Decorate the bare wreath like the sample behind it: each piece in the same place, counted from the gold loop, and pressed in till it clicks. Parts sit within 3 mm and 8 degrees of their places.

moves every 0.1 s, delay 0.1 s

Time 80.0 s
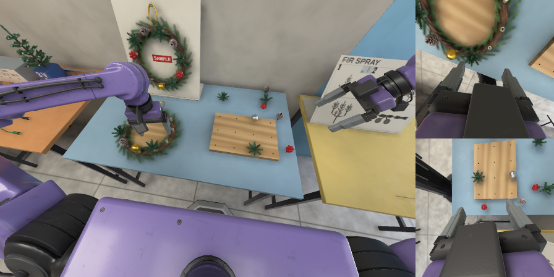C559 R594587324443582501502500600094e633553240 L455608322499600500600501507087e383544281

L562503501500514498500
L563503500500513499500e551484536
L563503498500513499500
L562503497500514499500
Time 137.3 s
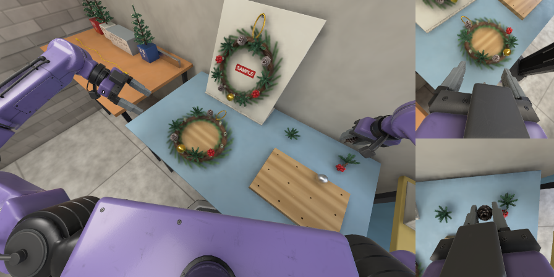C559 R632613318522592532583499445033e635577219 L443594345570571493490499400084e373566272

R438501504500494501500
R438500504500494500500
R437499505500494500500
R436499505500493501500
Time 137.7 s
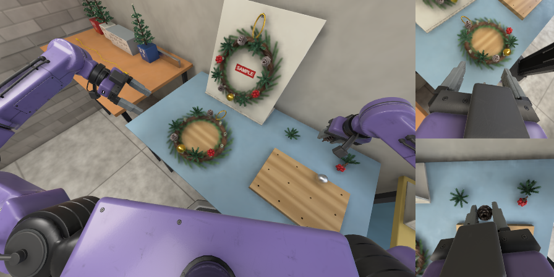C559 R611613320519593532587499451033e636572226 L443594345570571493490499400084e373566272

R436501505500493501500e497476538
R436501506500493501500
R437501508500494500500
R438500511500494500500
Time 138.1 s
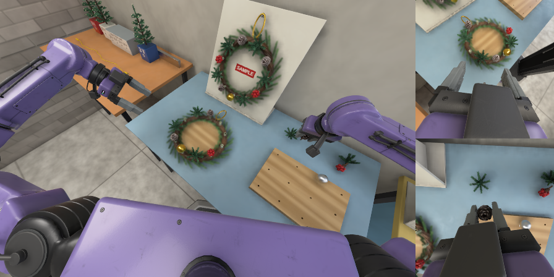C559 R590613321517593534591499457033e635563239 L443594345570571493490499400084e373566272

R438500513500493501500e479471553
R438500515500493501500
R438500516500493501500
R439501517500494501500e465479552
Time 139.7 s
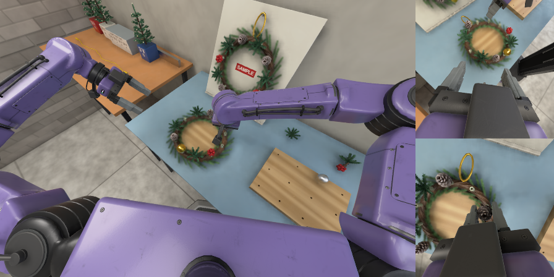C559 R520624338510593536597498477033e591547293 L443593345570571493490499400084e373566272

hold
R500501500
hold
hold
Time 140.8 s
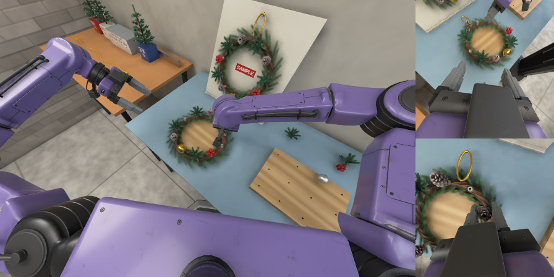C559 R521627339510593536597499477033e591549294 L443593345570571493490499400084e373566272

R502504500
R501505500
R501505500
R500506500
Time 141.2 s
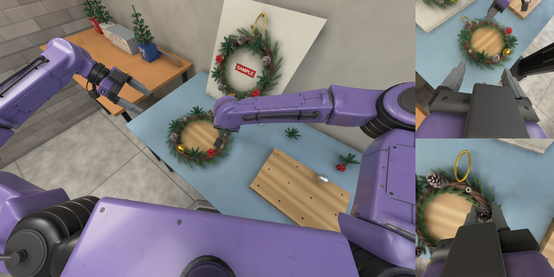C559 R522628339510593536597499477033e592550294 L443593345570571493490499400084e373566272

R500506500
R500507500
R501498500
hold
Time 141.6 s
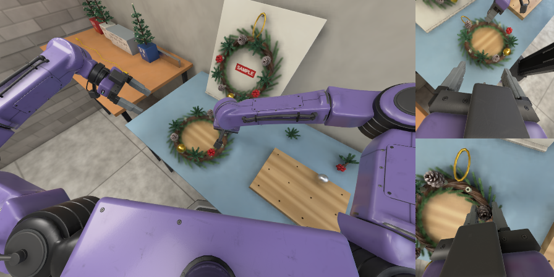C559 R522630339510593536597499477033e592550294 L443593345570571493490499400084e373566272

hold
hold
hold
hold
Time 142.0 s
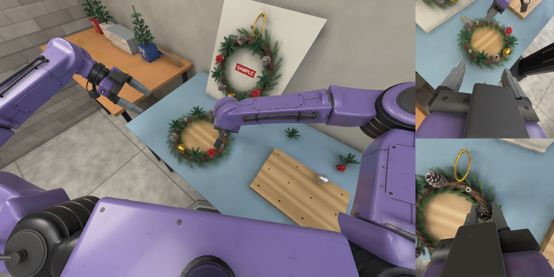C559 R522628339510593536597499477033e592549294 L443593345570571493490499400084e373566272

R500501500
R500504500
R500506500
R500508500
R500508500
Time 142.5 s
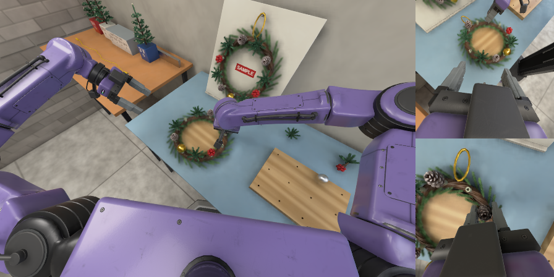C559 R522630339510593536597499477033e591550294 L443593345570571493490499400084e373566272

R500507500
R500507499
R500507499
R501507500
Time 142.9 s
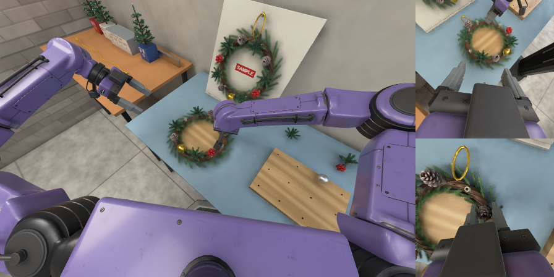C559 R522631339510593537597499477033e591551295 L443593345570571493490499400084e373566272

hold
hold
R500506500
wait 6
R500501500
R500502500
R500501500
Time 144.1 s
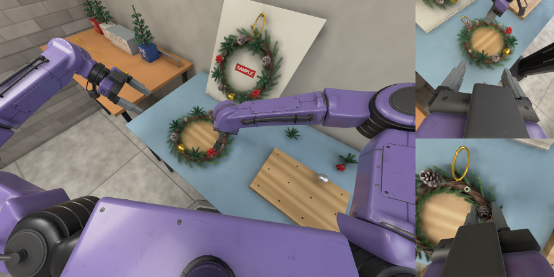C559 R522632339510592537597499477033e591551295 L443593345570571493490499400084e373566272

R500500500
R500498500
R500497500
hold
hold
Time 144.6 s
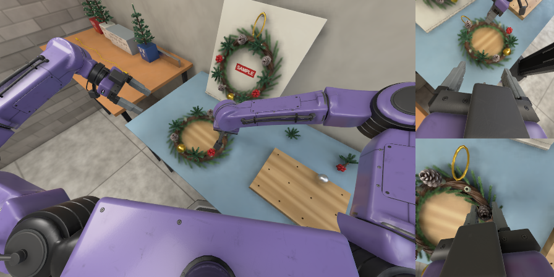C559 R522631339510593536597498477033e591550294 L443593345570571493490499400084e373566272

hold
hold
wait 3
R500499500500500501514
R500499500500500501511
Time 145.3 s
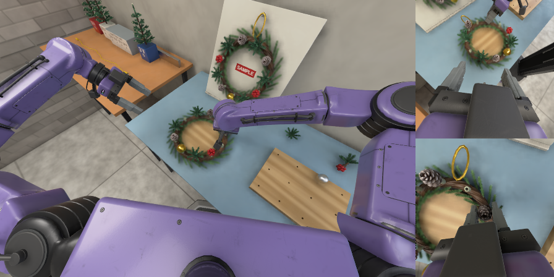C559 R522631339510593536597498477034e591550294 L443593345570571493490499400084e373566272

hold
hold
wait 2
R500497499
R500492498
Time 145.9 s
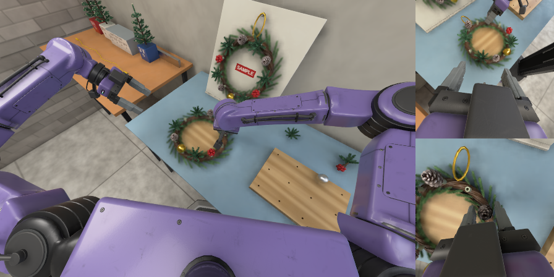C559 R522631339509593536597499478044e591550294 L443593345570571493490499400084e373566272

R500482497
R500472495e504486493
R502460492499502500500
R507452490498504501500e512477484
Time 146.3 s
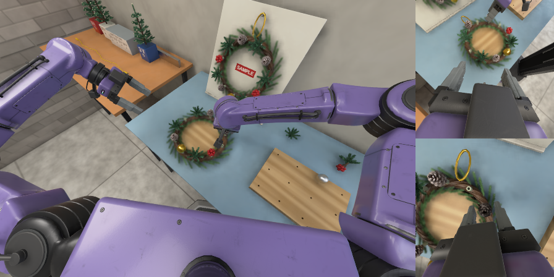C559 R521626338509593536597499478044e592547293 L443593345570571493490499400084e373566272

R521453492496508503500
R536462494494511504500
R550475498492513505500e538497473
R558487501491514505540
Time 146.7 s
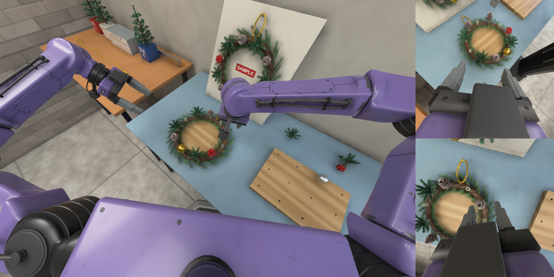C559 R527611335509594532596501471044e598540286 L443593345570571493490499400084e373566272

R561494502491514505540
R561498502492515505536e535511473
R560498502492515505500
R560498501492515504500e529514474
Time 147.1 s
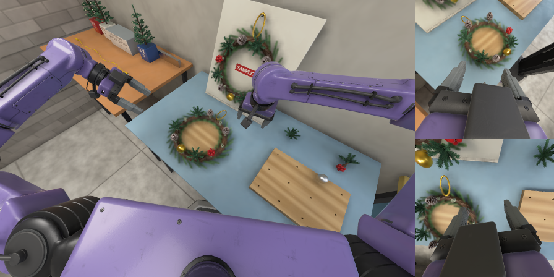C559 R546608336507597522590503456085e611542277 L443593345570571493490499400084e373566272

R561497502492514504500
R561497503491514504500
R561496503491514505500
R560496503492515505500e516510481
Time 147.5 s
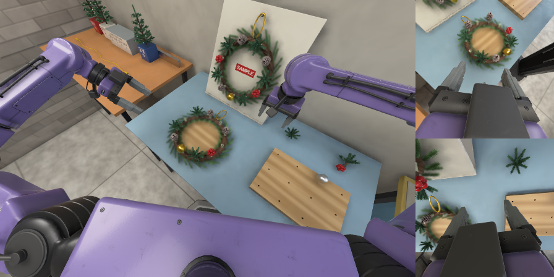C559 R566606337505599512581503441085e620546268 L443593345570571493490499400084e373566272

R560497503492514505500
R558500504493513504500
R552504504
R542507504
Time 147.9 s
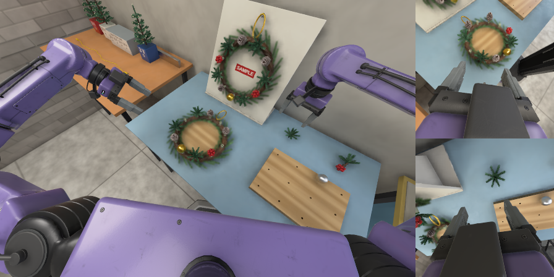C559 R586606338500600502570502429085e625550262 L443594345570571493490499400084e373566272

R529508503e505510495
R518508501
R509505501
R504502501
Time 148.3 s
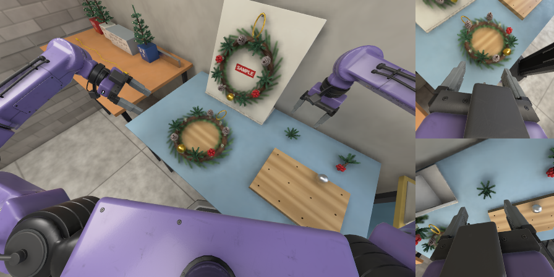C559 R597608339499600500568501426085e627552260 L443593345570571493490499400084e373566272

hold
hold
hold
R500511500500501500500
R500523499
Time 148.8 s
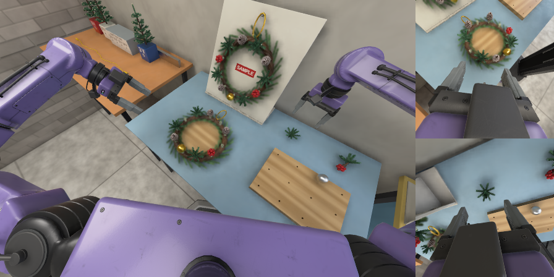C559 R599608339499600500568501426085e627552260 L443593345570571493490499400084e373566272

R500540499499502500500
R500552499
R500558499e502519505
R500556498
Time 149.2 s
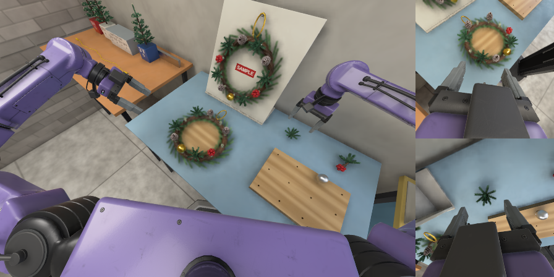C559 R598619339499600499566500425085e627555261 L443593345570571493490499400084e373566272

R501544498501501500500
R501530499
R501516499
hold
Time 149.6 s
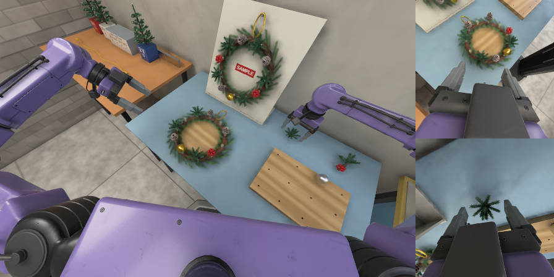C559 R599635339499600500566500424085e627560262 L443593345570571493490499400084e373566272

hold
hold
hold
R500500500500500500492
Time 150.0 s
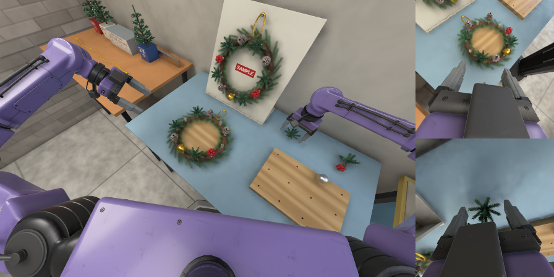C559 R599637338499600500565500424085e628561262 L443593345570571493490499400084e373566272

hold
R500500500500500500492
hold
R500500500500500500492
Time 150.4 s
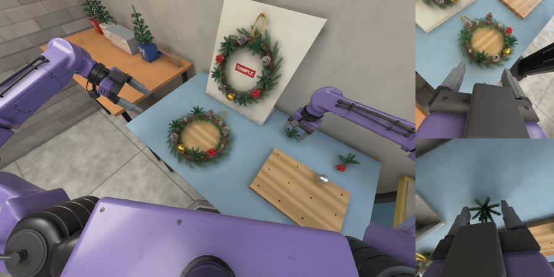C559 R599637338499600500565500424072e628561262 L443593345570571493490499400084e373566272

hold
R500500500500500500492
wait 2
R500496500
R499491499
R499482498
R498472496
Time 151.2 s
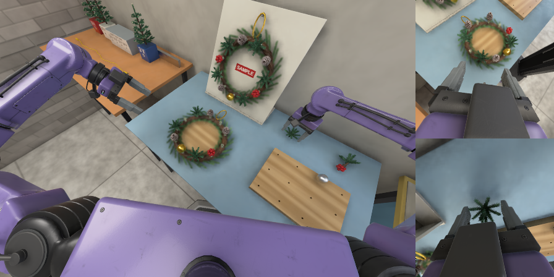C559 R599636338499600500565501424071e628561262 L443593345570571493490499400084e373566272

R497460495500499500500e502491491
R494451494500498500500
R485449492499496500500
R475453492499496500500
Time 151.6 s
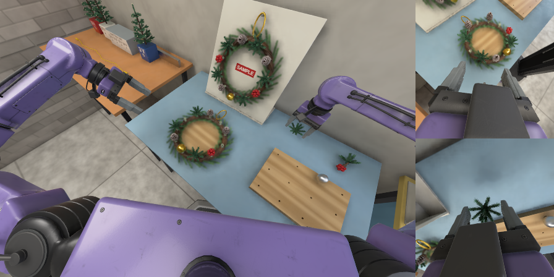C559 R598624337499600501566501425071e628557259 L443593345570571493490499400084e373566272

R462467491499496499500e494484506
R452481490500496500500
R445492490500496500500
R443498490500496500500
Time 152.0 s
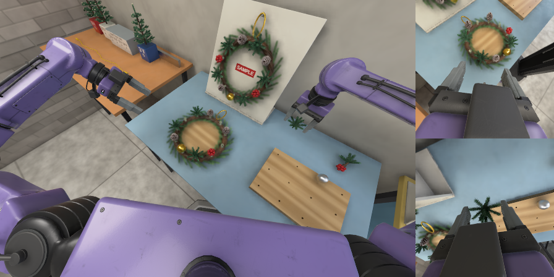C559 R587612334500600500570500428071e627552260 L443593345570571493490499400084e373566272

R442500490500496500500e484489521
R442501490
R443501489500497501500
R444500489500496501500e478489524
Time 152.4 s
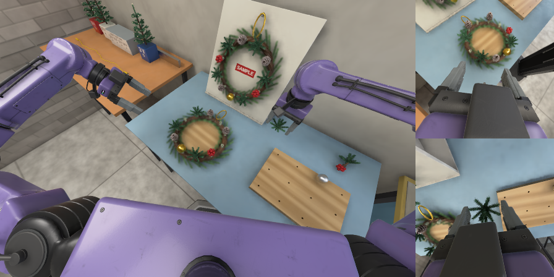C559 R568611331501600500573500431071e621548267 L443593345570571493490499400084e373566272

R444499489500496501500
R443499489500496501500
R444500490500496501500e470490526
R444501491500496500500
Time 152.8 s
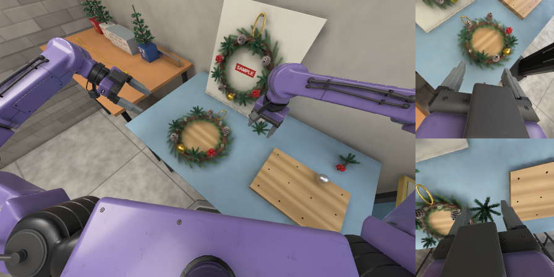C559 R549611327500600500575500434071e613543275 L443593345570571493490499400084e373566272

R444501491500496501500e465493526
R444502491500496501500
R447511491500497501500e464499524
R454522492
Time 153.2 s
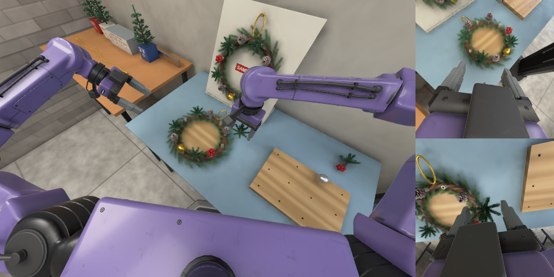C559 R530612324500600500578500438071e602540283 L443593345570571493490499400084e373566272

R468530494
R482532497e486514515
R493527498
R498520499
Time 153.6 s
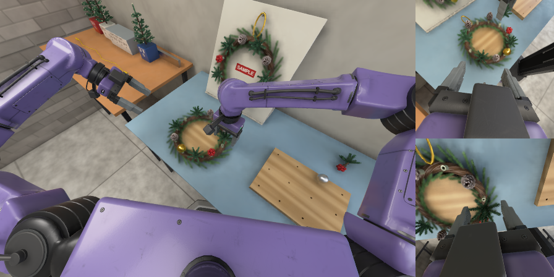C559 R518620322500600500579500439071e592542290 L443593345570571493490499400084e373566272

hold
hold
R500501500
hold
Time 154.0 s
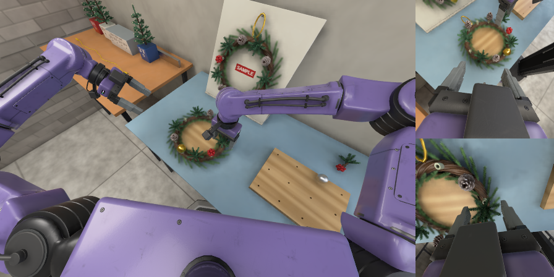C559 R517625322500600500579500439071e591545292 L443593345570571493490499400084e373566272

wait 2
R500501500
R499502501
hold
R499503501
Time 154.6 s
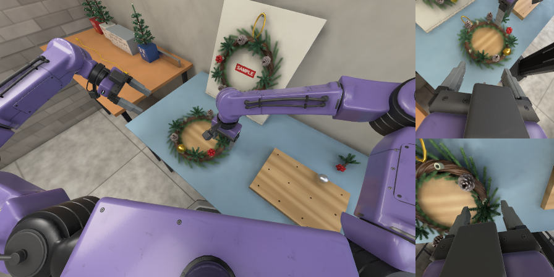C559 R517626322500600500579500439071e591545292 L443593345570571493490499400084e373566272

R500503500
R500505499
R500505499
R500506499
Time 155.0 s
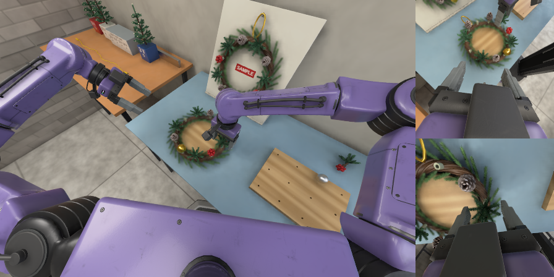C559 R517627322500600500579500439071e591545292 L443593345570571493490499400084e373566272

R500506500
R500506500
R500506501
hold
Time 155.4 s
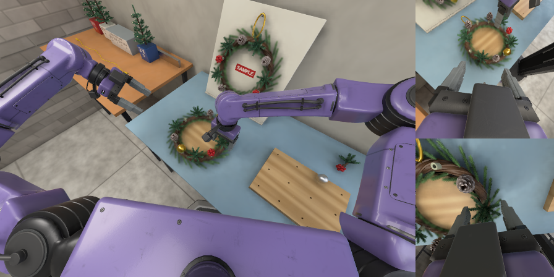C559 R517629322500600500579500439071e591546293 L443593345570571493490499400084e373566272

hold
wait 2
R500501500
R500504500
R500506500
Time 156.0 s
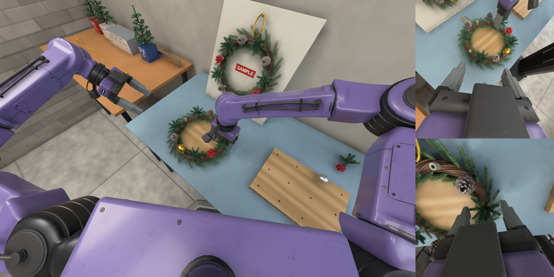C559 R517630322500600500579500439071e590546293 L443593345570571493490499400084e373566272

R500507500
R500507500
hold
hold
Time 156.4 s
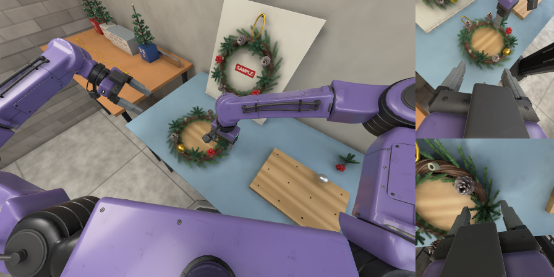C559 R517631322500600500579500439071e590547294 L443593345570571493490500400084e373566273

R500506500
hold
R500505500
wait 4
R500502501
hold
hold
R500501500
R500499500
R500498500
hold
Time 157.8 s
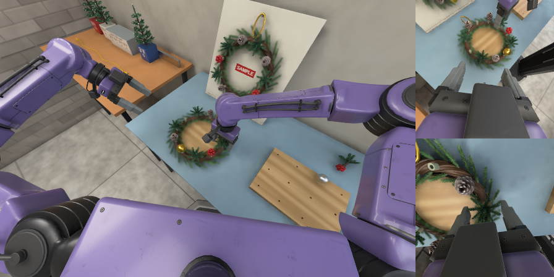C559 R517630322500600500579500439071e590546293 L443593345570571493490499400084e373566272

hold
hold
hold
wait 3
R500499500500500500514
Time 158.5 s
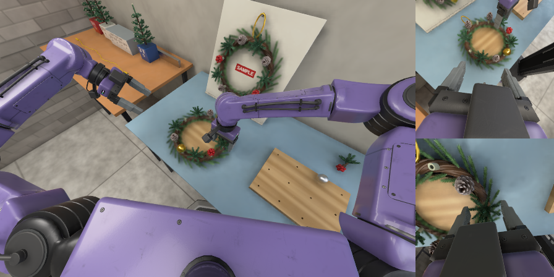C559 R517630322500600500579500439071e590546293 L443593345570571493490499400084e373566272

R500499500500500500513
hold
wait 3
R500496500
R500491500
